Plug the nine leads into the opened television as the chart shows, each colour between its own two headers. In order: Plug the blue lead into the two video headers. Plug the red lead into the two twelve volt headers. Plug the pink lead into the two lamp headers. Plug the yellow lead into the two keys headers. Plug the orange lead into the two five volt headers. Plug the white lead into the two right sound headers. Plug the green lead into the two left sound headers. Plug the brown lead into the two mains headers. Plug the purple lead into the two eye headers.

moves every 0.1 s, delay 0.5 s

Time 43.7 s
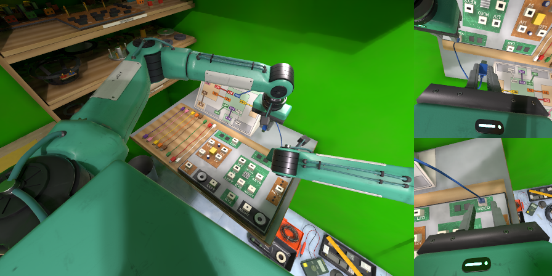C550 R579643340539577551579500439040e630570266 L556616359514598517421500561017e458555366 E532550

R508478465 L495533485512500491500
R506483475 L497530489509501493500
R503489484 L498529494506500495500
R501495493 L498529498504500497500
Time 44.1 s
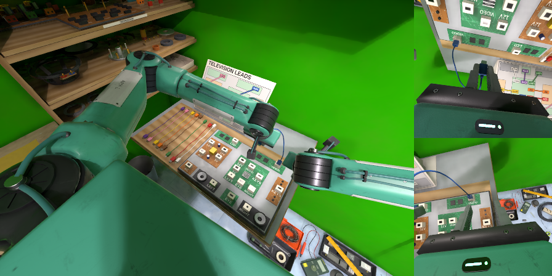C550 R582628325539577551579501439047e639558256 L553628352527589535421500561017e453563366 E532550

R500498498500501499505 L499527500503500498500e503517496
L500519499e503509498
R499499499500500500497 L500512498501500499500
R500500499 L499507498
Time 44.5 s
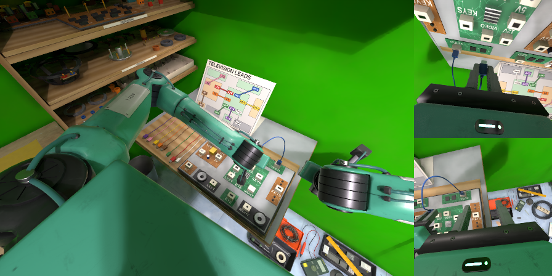C550 R586618310539577551579500439053e645552245 L551645346540577551421500562017e454576365 E532550

L499504499
hold
R499499499
hold
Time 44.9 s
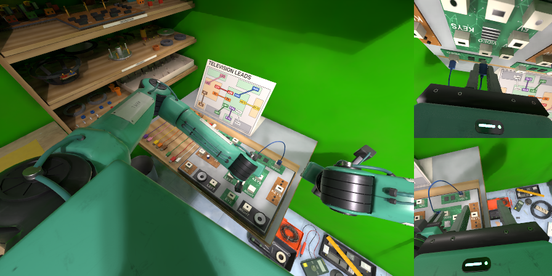C550 R586617309540577550579500438058e646551243 L551655345542574553421500561017e455583363 E532550

hold
hold
hold
hold
hold
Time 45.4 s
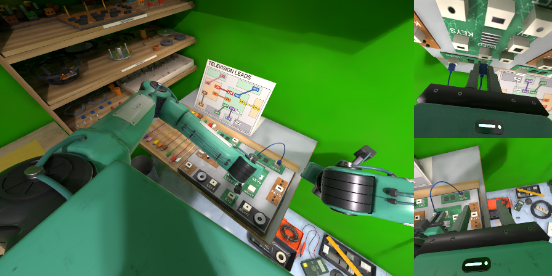C550 R586617309539577550579500439055e646551243 L551657345542573554421500561017e455585363 E532550

R499500500 L499499500
hold
hold
R499499499
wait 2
R499499499 L499501499
L499504499
L499505499
L499505498
L499505498
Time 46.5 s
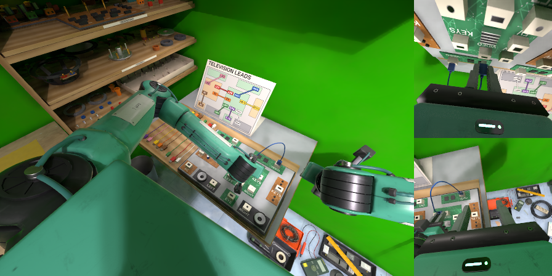C550 R586617309539577550579500439055e646551244 L551657346542573554421500561017e454585363 E532550

L499506499
L499506499
L499507499
L499508498
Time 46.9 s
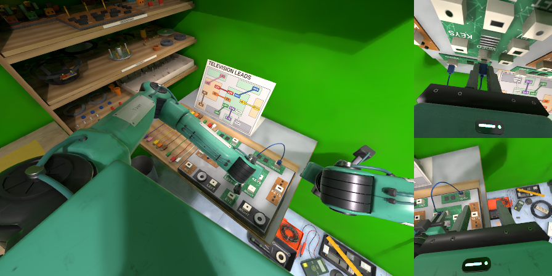C550 R586617309539577550579500439055e646551244 L551659346542573554421500561017e454586362 E532550

L499509498
L499509498
L500499499500500500500
L500499499499500501500
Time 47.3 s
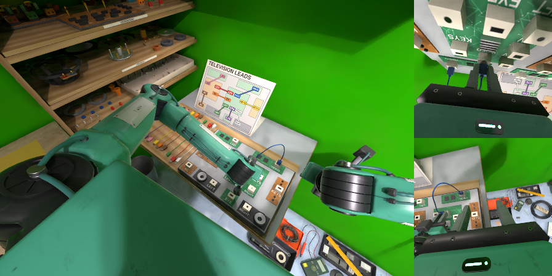C550 R586617309539577550579500439055e646552244 L551660346542572554421500561017e455588362 E532550

hold
hold
hold
hold
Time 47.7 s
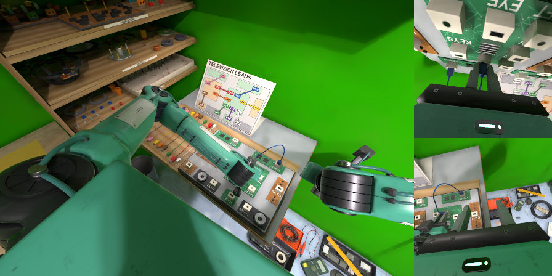C550 R586617309539577550579500439055e646552244 L551661346543572555421500561017e455589362 E532550

L500500499499501500500
L500501499
hold
hold
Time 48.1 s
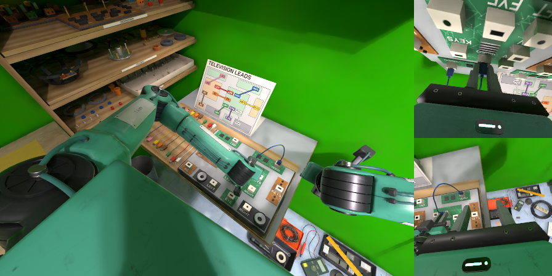C550 R586617309539577550579500439055e646551244 L551661345542573555421500561017e455589362 E532550

L500499499
hold
hold
hold
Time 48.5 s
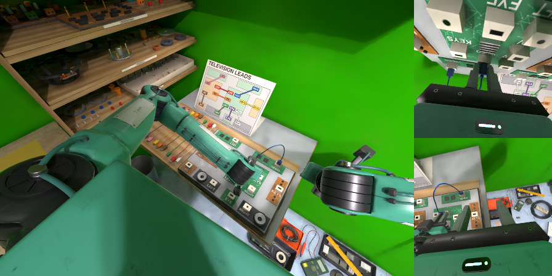C550 R586617309539577550579500439055e646551244 L551661345542573554421500562017e454589362 E532550

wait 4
L499499499500500500514
L499499499500500500513
hold
hold
L499498498
L496493495
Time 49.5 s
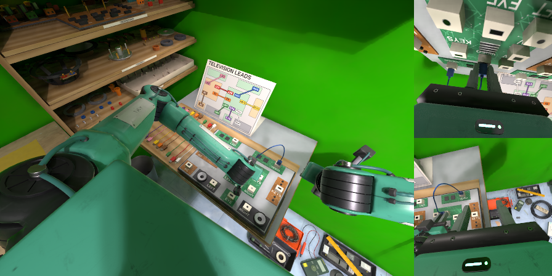C550 R586617309539577550579500439055e646551244 L551661345542573554421500562017e454589362 E532550

L491488493499500501500
L480489497496500504500
L469493503491500508503e474480506
L456499509485500512500e463472506
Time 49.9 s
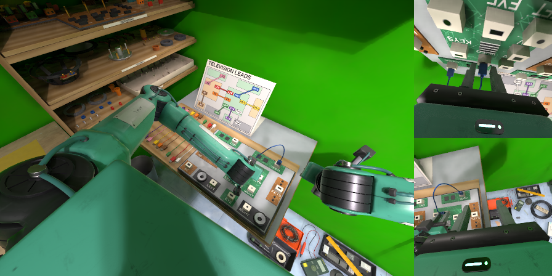C550 R586617309539577550579500439055e646551244 L551661345542573554421500562030e454589362 E532550

L446503513481500515495e455470503
L443504514479500517500e455471500
L444503514477500518500e460472498
L444503514477499518500e465477496
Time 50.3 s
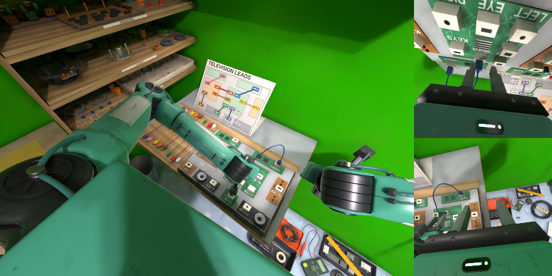C550 R586617309539577550579500439055e646551244 L545657344539577550421500562030e450586363 E532550

L444503514478499518500e471482495
L442502515477500518500
L442499516477500518500
L442499516478500518503
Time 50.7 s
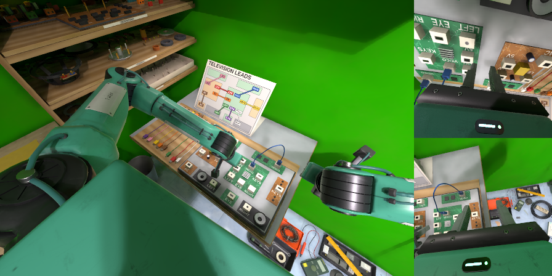C550 R586617309539577550579500439055e646552244 L523659349519595526422499562027e433574364 E532550

L441499516477500518497
L442500516477500518500e498502499
L445501515477500519494e509504503
L455506511478500519500
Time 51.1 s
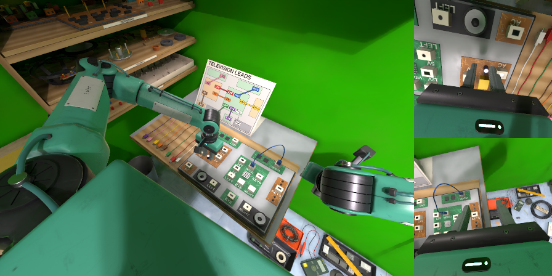C550 R586617309539577550579500439055e646551244 L499660356494600493421500562027e419566361 E532550

L467510506479500517500
L482511502485501513500
L494509499491501508500
L499506498495500505500
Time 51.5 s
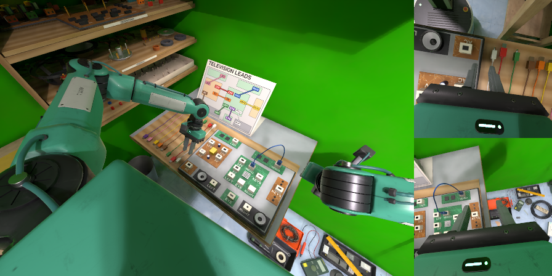C550 R586617309539577550579500439055e646552244 L474660363470587461421501562023e413566359 E532550

L500504498497500503500
L500502498
hold
hold
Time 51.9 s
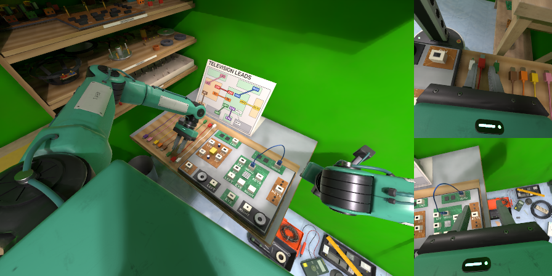C550 R586617309539577550579500439055e646551243 L462664365454566441421501562023e421572361 E532550

hold
hold
hold
hold
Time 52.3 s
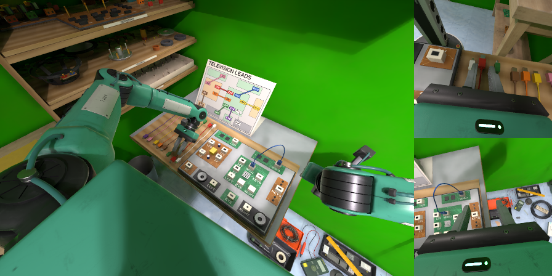C550 R586617309539577550579500439055e646551243 L462666365451561438421500562023e425575362 E532550

hold
L501499499500500501494
L502500501
L503501502
L503501503501501500500
L503501503
L503501503
L502503501
L500504500
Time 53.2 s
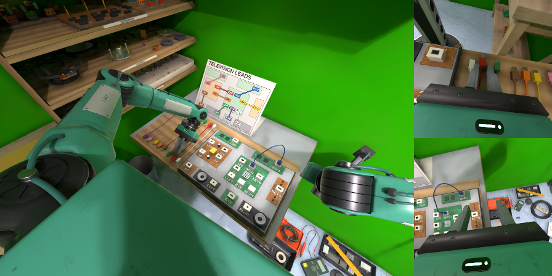C550 R586617309539577550579500439055e646552243 L463666366451561438421500562017e426575362 E532550

L500505499
L500505498
L500505498
L500504498
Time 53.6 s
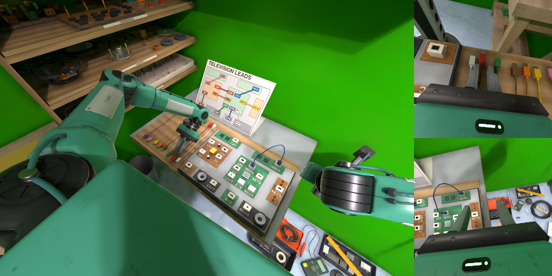C550 R586617309539577550579500439055e646552243 L464667367450561439422499563017e428576362 E532550

L500504499
L500505499
L500504498500500500491
L501502498
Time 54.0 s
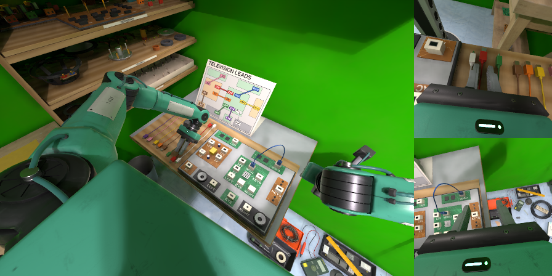C550 R586617309539577550579500439055e646552243 L464670367450562439422499563017e429577362 E532550

L499500499
L499500499
hold
hold
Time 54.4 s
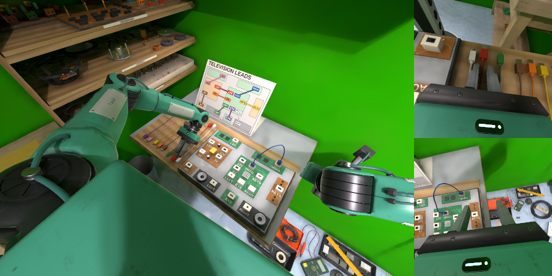C550 R586617309539577550579500439055e646552243 L464672367450561439422499563016e430579362 E532550

hold
hold
L499501498500500500494
hold
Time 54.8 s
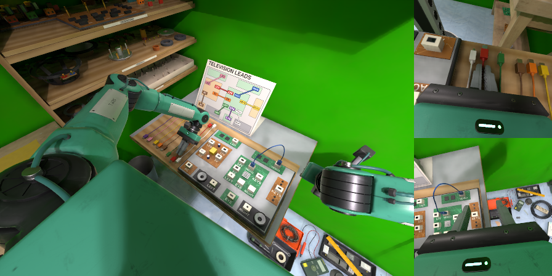C550 R586617309539577550579500439055e646552244 L464672368450561439422499563007e431579362 E532550

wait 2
L499501499
L497500500
L495499501
L495499502
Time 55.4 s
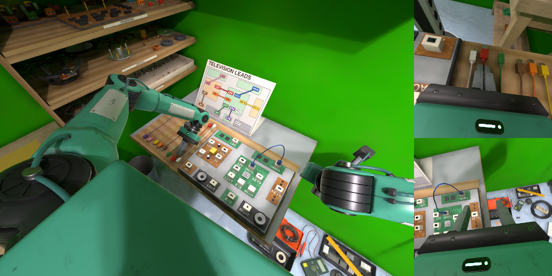C550 R586617309539577550579500439055e646552244 L464672368450561438422500563002e431579362 E532550

L495499502501500500522
L497499501
hold
hold
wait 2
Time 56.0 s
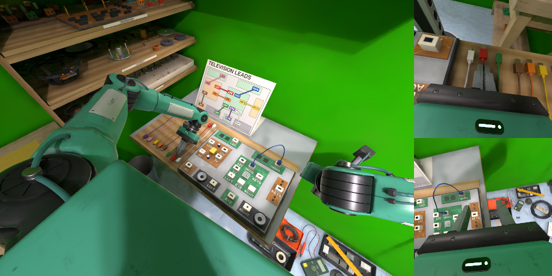C550 R586617309539577550579500439055e646551243 L463672368450561438422500562002e430579362 E532550

L500498499500499500500
L501497498499495500500
L501496497499493500500
L499497496
L497499494
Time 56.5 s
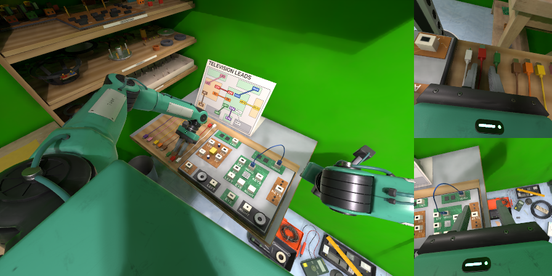C550 R586617309539577550579500439055e646551243 L462672369450562439422499563024e429579362 E532550

L496499494
L496499494
L497499494
L497499494
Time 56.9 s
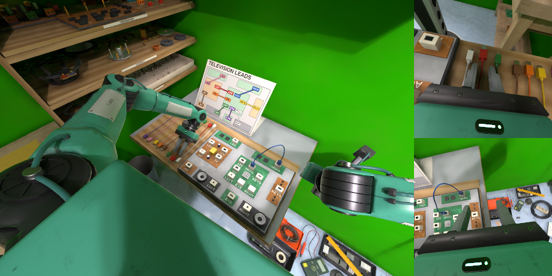C550 R586617309539577550579500439055e646551243 L463672368454561435419500558024e428579362 E532550

L497498495
L497498494
L497498494
L496499494
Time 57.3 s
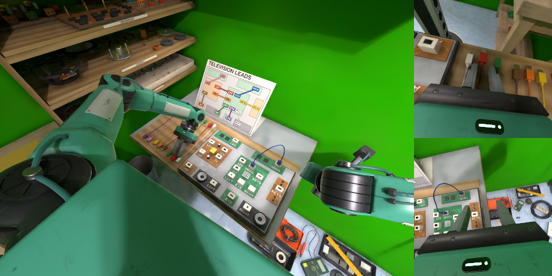C550 R586617309539577550579500439055e646551243 L461672367454561435418500557024e426579361 E532550

L497499494
L497499494
L497499494
L497499494
